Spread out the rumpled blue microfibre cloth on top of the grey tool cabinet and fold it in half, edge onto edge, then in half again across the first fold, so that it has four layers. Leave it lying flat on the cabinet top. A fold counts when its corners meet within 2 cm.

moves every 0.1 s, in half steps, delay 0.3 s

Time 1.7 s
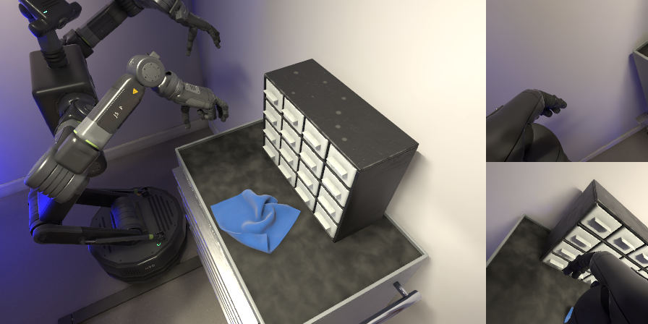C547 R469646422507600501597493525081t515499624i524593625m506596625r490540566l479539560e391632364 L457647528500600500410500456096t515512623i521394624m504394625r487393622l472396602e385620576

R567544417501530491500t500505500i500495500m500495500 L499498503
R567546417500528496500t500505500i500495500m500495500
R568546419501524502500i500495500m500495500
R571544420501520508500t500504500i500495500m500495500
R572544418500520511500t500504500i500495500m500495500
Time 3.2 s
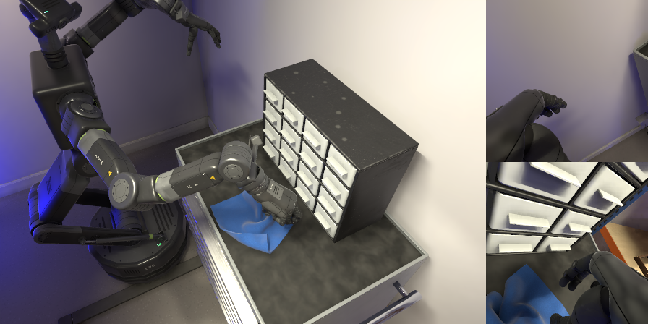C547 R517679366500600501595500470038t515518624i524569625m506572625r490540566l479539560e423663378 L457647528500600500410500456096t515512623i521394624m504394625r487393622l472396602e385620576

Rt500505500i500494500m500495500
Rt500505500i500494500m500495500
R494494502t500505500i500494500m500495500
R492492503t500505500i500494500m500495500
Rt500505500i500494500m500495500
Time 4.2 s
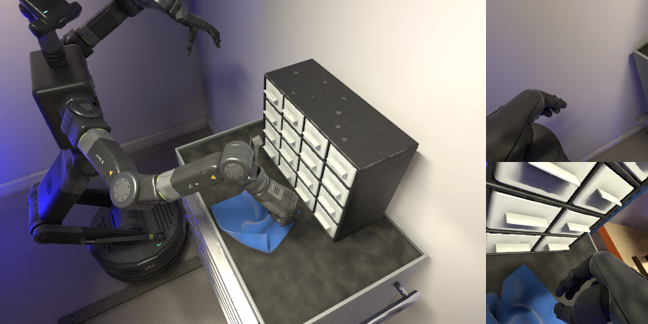C547 R517679366500600499595500470006t515533625i524552626m506557626r490540566l479539560e423663378 L457647528500600500410500456096t515512623i521394624m504394625r487393622l472396602e385620576

R502538495498502490500t500503499i500499499m500499499
R502548493497500486500t501506498i499497499m500497498r500500499l500500499
R502550495497500486500t501510496i498495498m500495497r500500497l501500498
R501546497t501509497l501501497
R503540501499500496500t500503499i500498499m500498499r500500497
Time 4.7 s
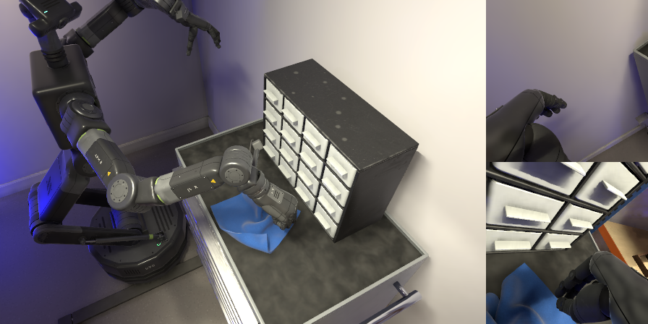C547 R517683365503600499595497469000t515540625i524551626m506551626r490540566l479539560e420664376 L457647528500600500410500456096t515512623i521394624m504394625r487393622l472396602e385620576

R501532502r500500497l500500497
R498522501499500498500t501505498i499495498m500497499l500500498
R496522501t501511497i498493498m499495498r500501498l500501498
Rt501513495i497491497m499493497r500501498l500501498
Rr500500497l500501498
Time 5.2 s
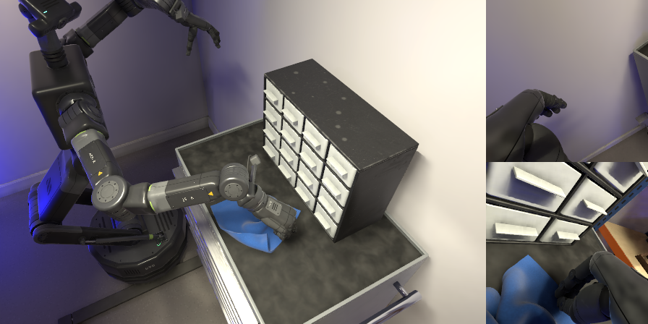C547 R519693364510599497594490469000t515542624i524550625m506550625r490540562l479540556e413662371 L456647528500600500410500456096t515512623i521394624m504394625r487393622l472396602e385620576

Ri498492497m500494497r500501497l500501498
Rl500501498
R504520492498502501500t502511496r499501498
R509518479496506495500r499501499
R517518464491510488500r499501499
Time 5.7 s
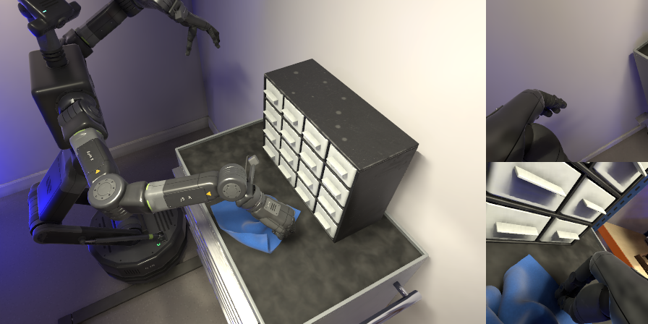C547 R518694364511599497594489469000t515544623i524549625m506548624r490541558l478541552e413661370 L456647528500600500410500455096t515512623i521394624m504394625r487393622l472396602e385620576

R522516451487514483500r500501499
R523514442487518481500
R526512439486518480500
R526510439485518478500
R526510443485518478500
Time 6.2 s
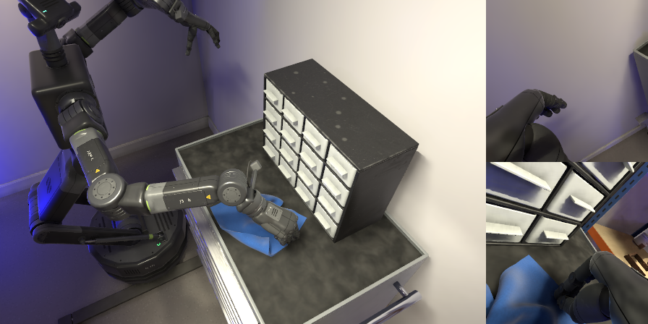C547 R522693358519598492591479464000t516544623i524549625m506548624r490543556l478542551e412660370 L456647528500600500410500456096t515512623i521394624m504394625r487393622l472396602e385620576

R524508444486518480500
R525508442486518480500
R525508442485518478500
R524510444485518478500
R522510449486516480500
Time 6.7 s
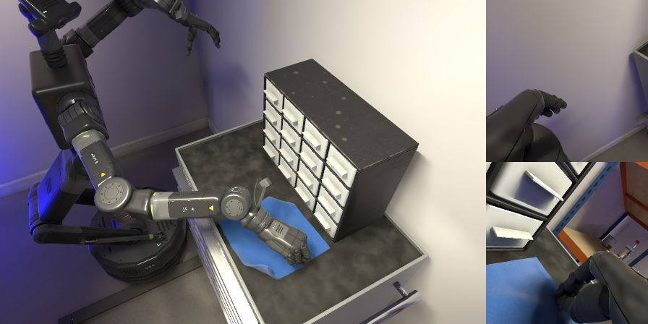C547 R529693343535591478579459454000t516544623i524549625m506549624r490543556l478542551e415666372 L456647528500600500410500456096t515512623i521394624m504394625r487393622l472396602e385620576

R518508457487514483500
R515508467491512486500
R512508474494510489500
R507502485495508493500
R502490493
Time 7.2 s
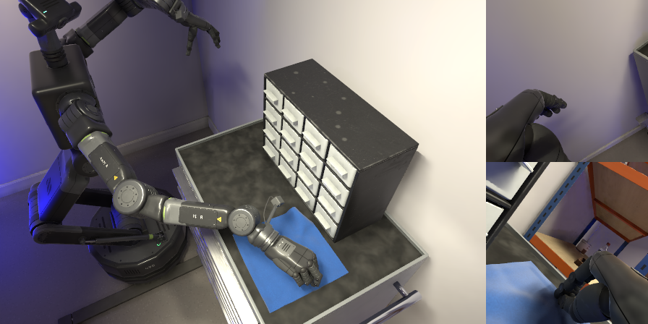C547 R536694329546581463563441450000t516545623i525549625m506548624r490543556l478542551e422674379 L456647528500600500410500456096t515512623i521394624m504394625r487393622l472396602e385620576

R498476501
R495462508
R490450514t501511496i497492497
R488444519
R489446517m499495498
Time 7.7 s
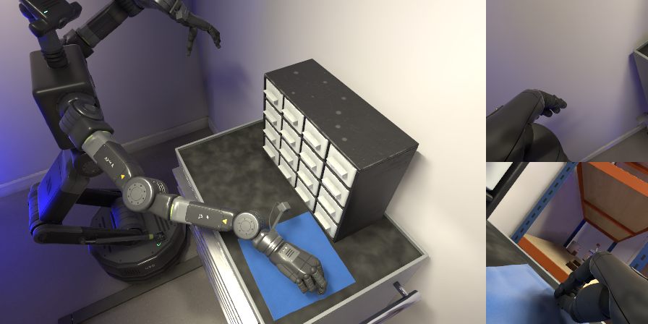C547 R538692325548577458558436449000t516544623i525549625m506548624r490543556l478542551e425675383 L457647528500600500410500456096t515512623i521394624m504394625r487393622l472396602e385620576

R491454516t500506498i498497498m500499499
R493468509t500505498i498498499m500499499r500500501l500500501
Rr500499502l501499502
R496494501t500503499i499499499m499500500l501500501
R496496501t500502499i500500499m500501500r500499502l501499501
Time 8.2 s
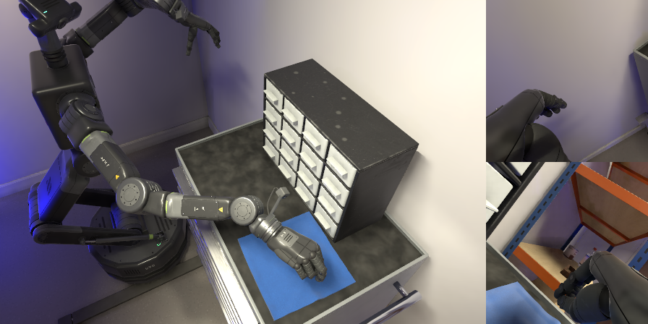C547 R536680329548577458557436449000t516543624i524549625m506548624r490543556l478542551e423672380 L456647528500600500410500455096t515512623i521394624m504394625r487393622l472396602e385620576

Rm500501500r500500502l500499502
Rt500502499r500500502
hold
R492496507501498504500t499502499i500501500
R485496518506494511500
R480496531511490517500
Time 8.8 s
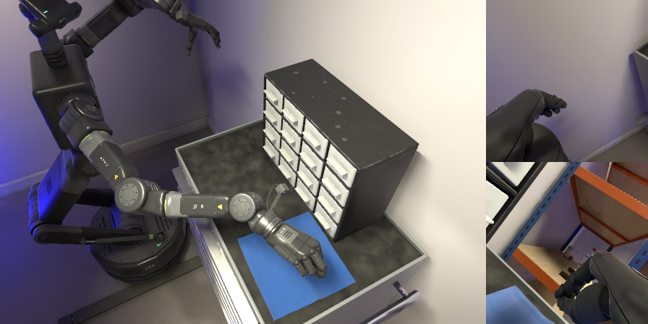C547 R536679329548577458557436449000t515542624i524549625m506549624r490542560l478540555e423671379 L457647528500600500410500456096t515512623i521394624m504394625r487393622l472396602e385620576

R474498539515486522500i501501500
R472500546516482526500t499502499m499501501e482472481
R471500549519482527500i501502500
R469498550519482527500
R468500552519482529500
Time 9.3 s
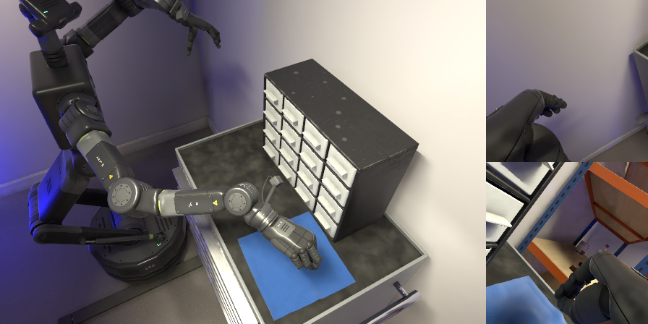C547 R532679336541585468569448449000t515542623i524549625m506549624r490542560l478540555e420669376 L457647528500600500410500456096t515512623i521394624m504394625r487393622l472396602e385620576

R471500547517482530500
R475500543519482529500
R478502538517484523500
R481504535514486520500
R477512536507492514500t499501499
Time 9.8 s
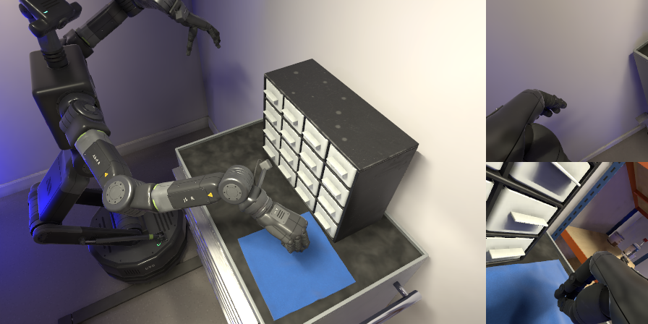C547 R525681348521597486586475456000t515542623i524549625m505549625r490542560l478540555e418664375 L457647528500600500410500456096t515512623i521394624m504394625r487393622l472396602e385620576

R473526542
R470538541
R475540535m501500500
R483536523
R492532512
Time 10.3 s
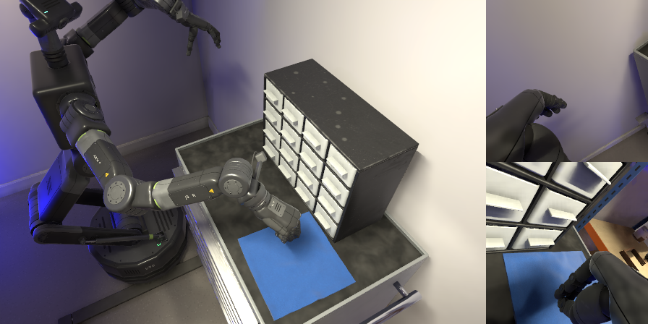C547 R519685358509599495592490461000t514541623i524548625m505549625r490542560l478540555e419664375 L457647528500600500410500456096t515512623i521394624m504394625r487393622l472396602e385620576

R497522503
hold
Rt501508498i499497499m500496499
Rt502513496i498494498m499494497r500500499l500501499
Rt502513496m499494497r500501497l501501498
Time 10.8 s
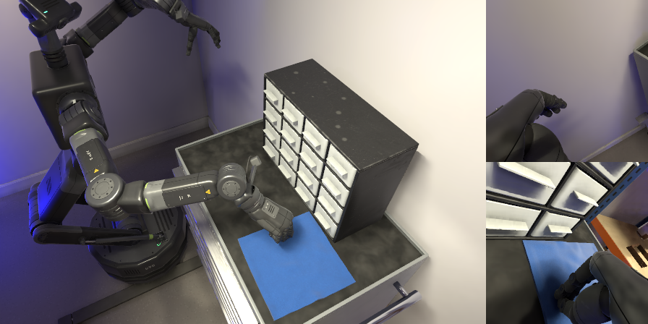C547 R517693362510599495592489461000t514541623i524548625m506549625r490542560l478540555e411658369 L457647528500600500410500455096t515512623i521394624m504394625r487393622l472396602e385620576

hold
R495500504r500501498l500501498
R486500520500498500500i498494497r500501498
R475498541501498502500t502512496m501494497l500501499
R463498563i497493497l500500499
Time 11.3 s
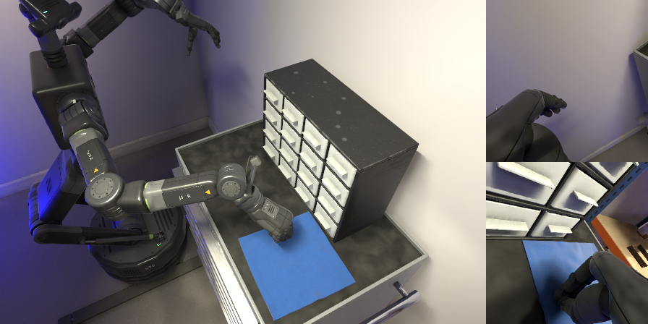C547 R517693362510599496592490461000t514544623i524547625m505549625r490542558l479541553e411658369 L457647528500600500410500455096t515512623i521394624m504394625r487393622l472396602e385620576

R457500574501498504500
R451500582m499493496
R451500586503498503500
R451500586503498503500t502511496
R453500586502498506500
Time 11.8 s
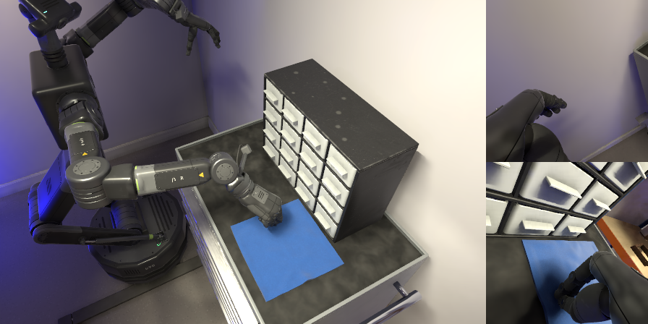C547 R509693375508600496592491462000t515544623i524548625m507550625r490543556l478542551e406641368 L456647528500600500410500456096t515512623i521394624m504394625r487393622l472396602e385620576

R452500590502496506500
R454500594
R451500597501498504500
R451500597501498504500e516516503
R455500591501496504500
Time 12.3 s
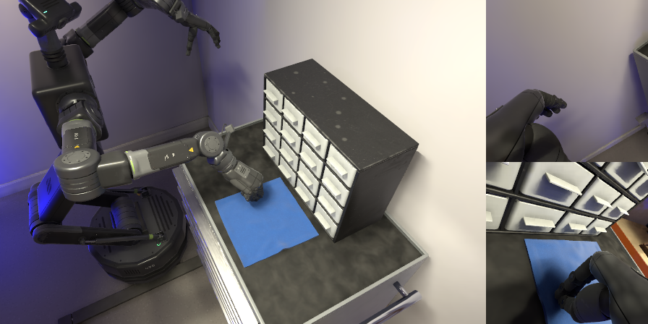C547 R497693396505600498593494464000t514544623i524548625m506549625r490543556l478542551e403634368 L456647528500600500410500456096t515512623i521394624m504394625r487393622l472396602e385620576

R456500589501496504500
R457500586501498504500e533534509
R457500584e534486522
R458500584501498504500
R460498581
